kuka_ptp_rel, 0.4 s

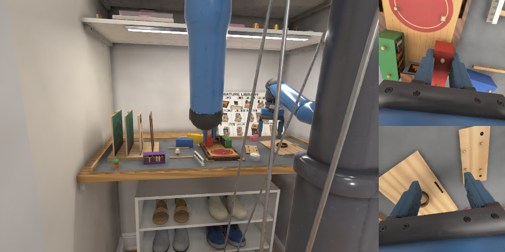R joints -4 5 108 0 -113 26, 451 -191 92, -1 0 -100, 37 93 0, 75. L joints -18 11 97 -1 -107 17, 480 91 70, 0 1 -100, 1 100 1, 29. Torso joints 800. Base. Camera -384 322 328, 96 -15 -22, -15 -99 2

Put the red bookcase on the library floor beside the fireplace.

L: PTP_REL {A1 0.02, A2 -0.38, A3 0.05, A4 0.01, A5 0.82, A6 0.00}
L: GRIP(24.4)
